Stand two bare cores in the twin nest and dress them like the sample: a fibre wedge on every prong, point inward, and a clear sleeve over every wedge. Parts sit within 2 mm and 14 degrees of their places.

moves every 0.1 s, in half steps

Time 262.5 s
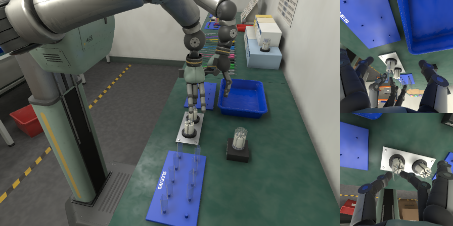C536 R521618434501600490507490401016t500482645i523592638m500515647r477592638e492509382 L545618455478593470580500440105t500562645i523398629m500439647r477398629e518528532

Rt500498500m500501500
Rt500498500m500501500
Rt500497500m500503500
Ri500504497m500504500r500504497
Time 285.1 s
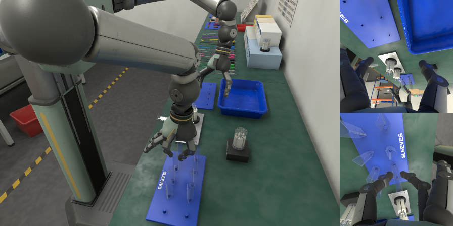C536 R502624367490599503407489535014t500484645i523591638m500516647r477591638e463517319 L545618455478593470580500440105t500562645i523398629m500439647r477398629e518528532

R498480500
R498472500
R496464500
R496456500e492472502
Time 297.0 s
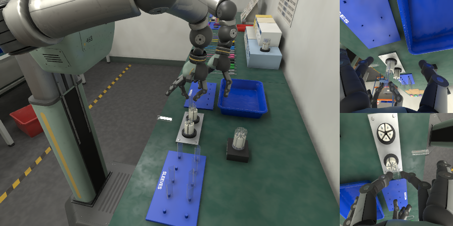C536 R519612432489599501405489529014t500484645i523591638m500515646r477591638e492512371 L545618455478593470580500440105t500562645i523398629m500439647r477398629e518528532

R496502500m500496499
hold
R498504498
hold
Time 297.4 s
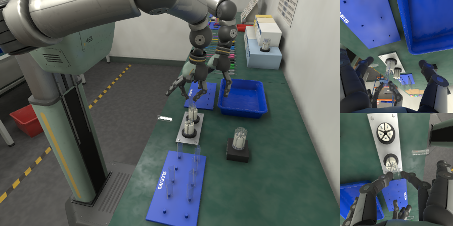C536 R519613433489599501405489529014t500484645i523591638m500516647r477591638e492513371 L545618455478593470580500440105t500562645i523398629m500439647r477398629e518528532

hold
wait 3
R498498500
R498496500
R498494500
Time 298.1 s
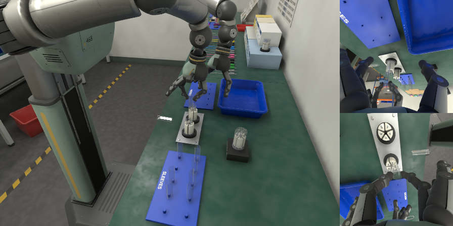C536 R520613433489599501405489529014t500484645i523591638m500516647r477591638e492513371 L545618455478593470580500440105t500562645i523398629m500439647r477398629e518528532

Rm500494498
hold
R496498498
hold
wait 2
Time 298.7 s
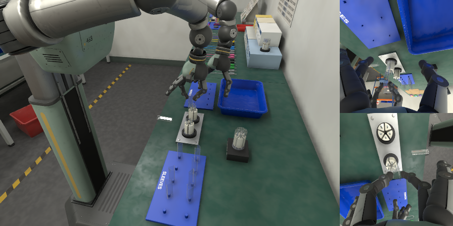C536 R519612433489599501405489529013t500484645i523591638m500516647r477591638e492512371 L545618455478593470580500440105t500562645i523398629m500439647r477398629e518528532

R498498498500504498500
R498498498500508496500
R496498496500510496500
R496498496500508498500e500496500
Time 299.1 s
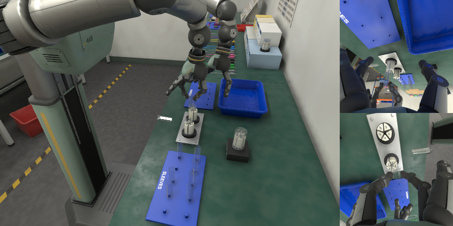C536 R519612433491600502406491534013t500484645i523591638m500516647r477591638e492512370 L545618455478593470580500440105t500562645i523398629m500439647r477398629e518528533

R496500498500504498500
hold
hold
hold
hold
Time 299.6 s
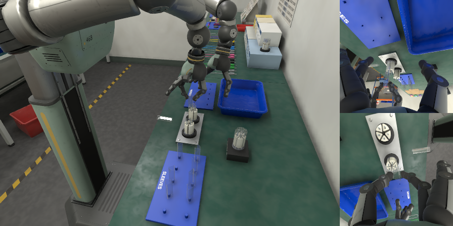C536 R519612433492600502407492536013t500484645i523591638m500516647r477591638e492512370 L545618455478593470580500440105t500562645i523398629m500439647r477398629e518528532

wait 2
R496500498
R496502498
R498502498
R500502498
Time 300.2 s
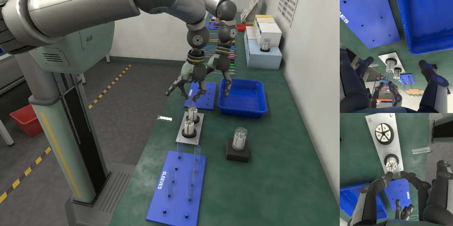C536 R519613433492600502407492536013t500484645i523591638m500516646r477591638e492512370 L545618455478593470580500440105t500562645i523398629m500439647r477398629e518528532

R498502500
R498502500
hold
hold
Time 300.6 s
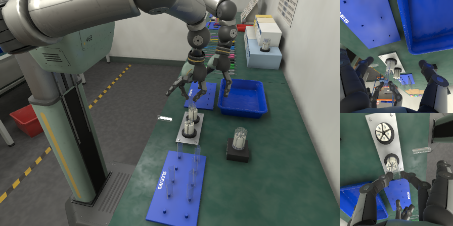C536 R519613433492600502407492536013t500484645i523591638m500515646r477591638e492512370 L545618455478593470580500440105t500562645i523398629m500439647r477398629e518528532

hold
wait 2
R496496498
R494492498
R496490498
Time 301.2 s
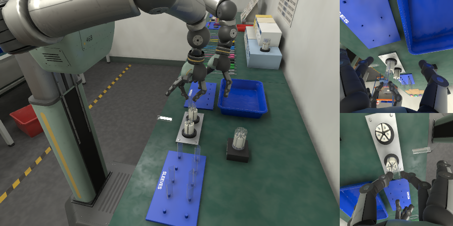C536 R519613433492600502407492536013t500484645i523591638m500515646r477591638e492512370 L545618455478593470580500440105t500562645i523398629m500439647r477398629e518528532

R498490498
R498496498
hold
R498502496
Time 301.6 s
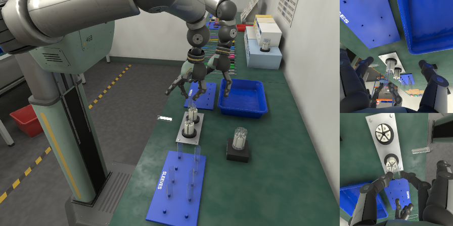C536 R519612433492600502407492536013t500484645i523591638m500515646r477591638e492512370 L545618455478593470580500440105t500562645i523398629m500439647r477398629e518528532

R498502496
hold
hold
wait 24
R498500500
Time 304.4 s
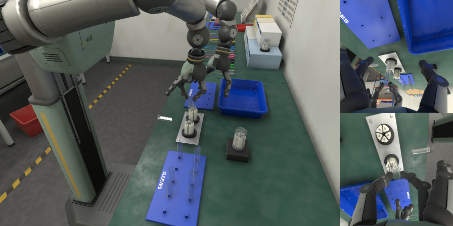C536 R519612432492600502407492536013t500484645i523591638m500515646r477591638e492512370 L545618455478593470580500440105t500562645i523398629m500439647r477398629e518528532

hold
R498498500
hold
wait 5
R500500498
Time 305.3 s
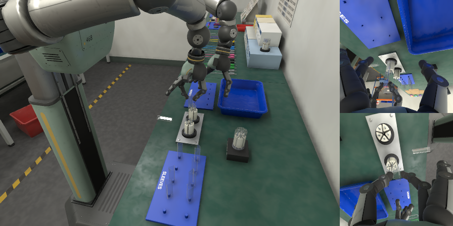C536 R519612433492600502407492536013t500484645i523591638m500515646r477591638e492512370 L545618455478593470580500440105t500562645i523398629m500439647r477398629e518528532

hold
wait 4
R496496498
L498496498
R498496498
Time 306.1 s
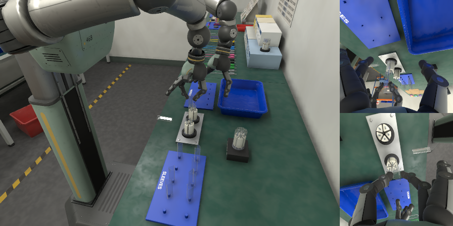C536 R519612432492600502407492536013t500484645i523591638m500515646r477591638e492512370 L545618455478593470580500440105t500562645i523398629m500439647r477398629e518528532

hold
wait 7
R496500498
R494502498
hold
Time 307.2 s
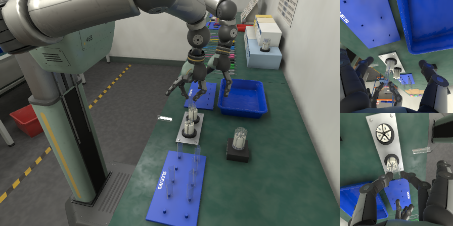C536 R519612432492600502407492536013t500484645i523591638m500515646r477591638e492512370 L545618455478593470580500440105t500562645i523398629m500439647r477398629e518528532

R498500496
R500500496
R502500498
R500500500
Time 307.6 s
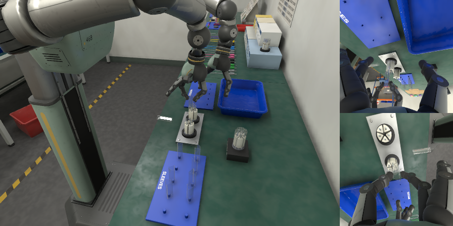C536 R520613432492600502407492536013t500484645i523591638m500515646r477591638e492512370 L545617455478593470580500440105t500562645i523398629m500439647r477398629e518528532

hold
R496502498
R494504498
R494504498
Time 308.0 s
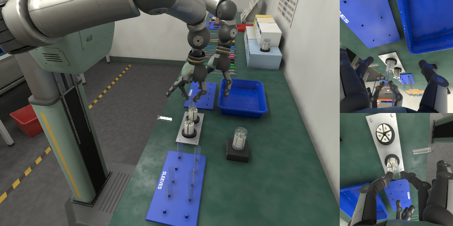C536 R519613432492600502407492536013t500484645i523591638m500515646r477591638e492512370 L545617455478593470580500440105t500562645i523398629m500439647r477398629e518528532

hold
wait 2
R498500498
hold
hold
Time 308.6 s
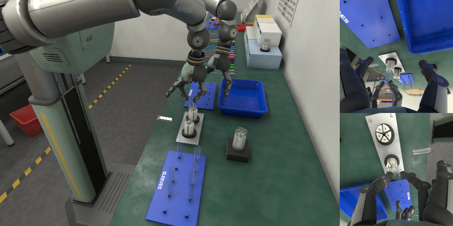C536 R519613432492600502407492536013t500484645i523591638m500515646r477591638e492513370 L545618455478593470580500440105t500562645i523398629m500439647r477398629e518528532

R498494498
R496488498
R492488496502502494500
R488492494505504486500
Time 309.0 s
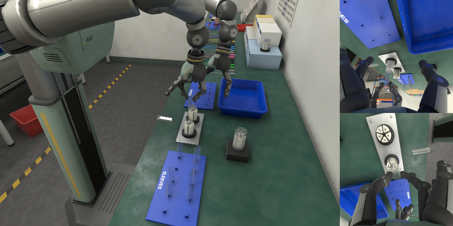C536 R519612432493600502407493536013t500484645i523591638m500515646r477591638e491512368 L545618455478593470580500440105t500562645i523398629m500439647r477398629e518528532

R486494493509504484500
R486496493509502484500
R490496494506502490500
R496498498 L498498500
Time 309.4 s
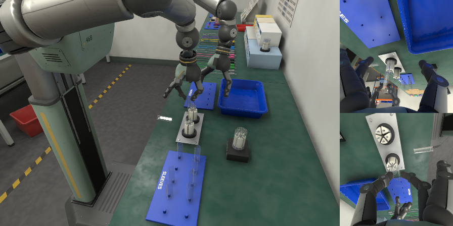C536 R517611431504600508408501538013t500484645i523591638m500515646r477591638e489512360 L545617454478593470580500440105t500562645i523398629m500439647r477398629e518528532

hold
hold
hold
hold
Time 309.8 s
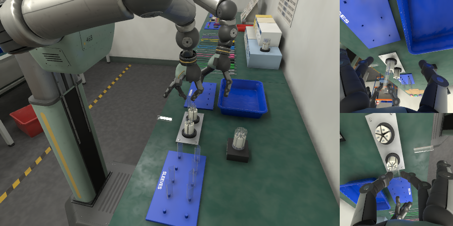C536 R517611431504600508408501538013t500484645i523591638m500515646r477591638e489512360 L545617455478593470580500440105t500562645i523398629m500439647r477398629e518528532

hold
R498502498502496498500
R498504498502492496500
R498504500
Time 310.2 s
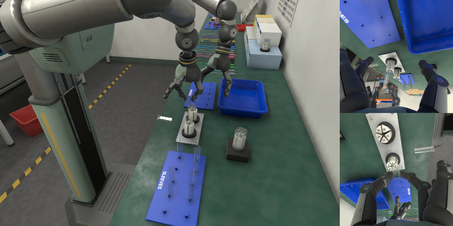C536 R517612431505599509407501536013t500484645i523591638m500515646r477591638e489512359 L545617455478593470580500440105t500562645i523398629m500439647r477398629e518528532

R500502502
R500502502
R498504500
hold
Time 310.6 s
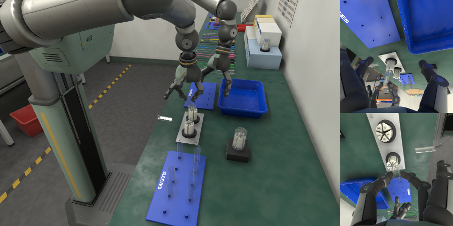C536 R517613431505599509406502535013t500484645i523591638m500515646r477591638e490513360 L545617455478593470580500440105t500562645i523398629m500439647r477398629e518528532

hold
hold
hold
hold
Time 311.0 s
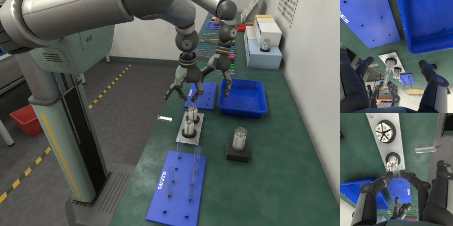C536 R517613431505599509406502535013t500484645i523591638m500515646r477591638e490513360 L545617455478593470580500440105t500562645i523398629m500439647r477398629e518528532

R500500500496500504500
R504500502494500508500
R506502506492500512500
R506504506490502512500
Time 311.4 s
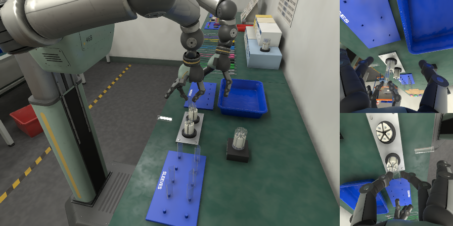C536 R519613432499600504406497535013t500484645i523591638m500515646r477591638e491513364 L545617455478593470580500440105t500562645i523398629m500439647r477398629e518528532

R504508504492500510500
R500508502494500508500
R498506500
hold
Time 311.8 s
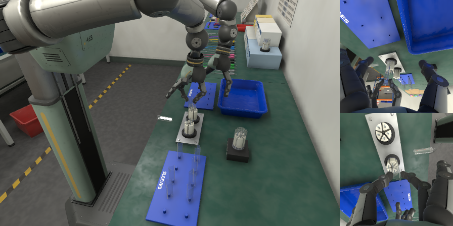C536 R519615433494600501407494536013t500484645i523591638m500515646r477591638e492514371 L545618455478593470580500440105t500562645i523398629m500439647r477398629e518528532

hold
hold
hold
hold
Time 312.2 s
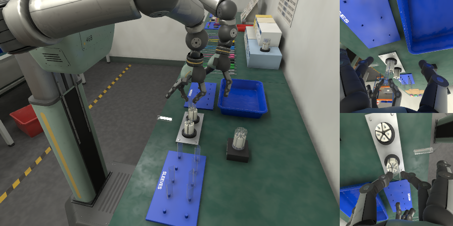C536 R519615433494600501407494536013t500484645i523591638m500516646r477591638e492514371 L545617455478593470580500440105t500562645i523398629m500439647r477398629e518528532

hold
hold
hold
hold
R498502498
